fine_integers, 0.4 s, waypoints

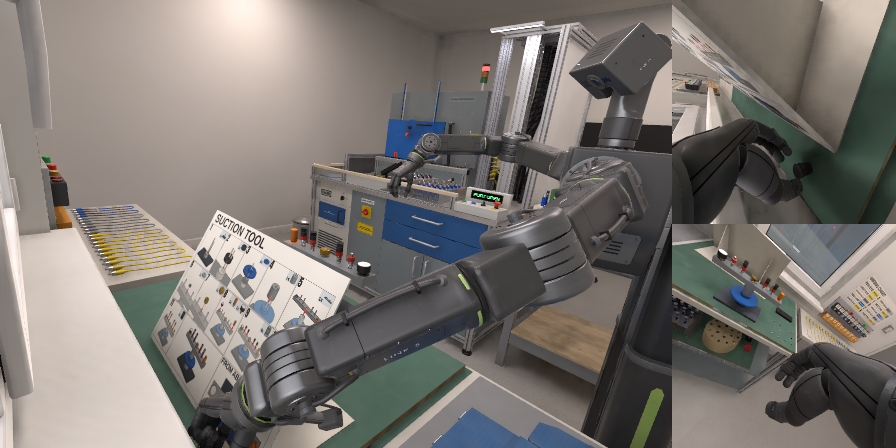R 588 -208 1063, 0 0 -100, 57 82 0, 26, tips 13 20 105, 20 59 106, 5 59 105, -8 34 55, -18 32 50. L 434 730 854, 11 51 -86, -86 48 17, 30, tips 13 -18 104, 20 -60 105, 5 -61 105, -8 -34 55, -18 -33 50. Base. Camera 155 948 1273, 49 -83 -27, -85 -53 8
58813,-20826,106276,-9429,-29956,61,2642,1300,1978,10473,2007,5883,10582,510,5877,10535,-828,3410,5541,-1774,3236,4971,43379,72999,85382,-13271,23786,5689,2967,1282,-1820,10418,1962,-6028,10516,516,-6068,10492,-837,-3391,5527,-1802,-3251,5001,0,0,0

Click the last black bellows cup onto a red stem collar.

58858,-20811,106250,-9424,-29947,46,2598,1312,1966,10475,2003,5877,10584,507,5901,10527,-831,3413,5548,-1759,3236,4972,43791,73909,83109,-13279,23764,5719,2963,1293,-1818,10416,1960,-6031,10514,514,-6070,10489,-842,-3360,5501,-1769,-3245,4981,-1,3,0
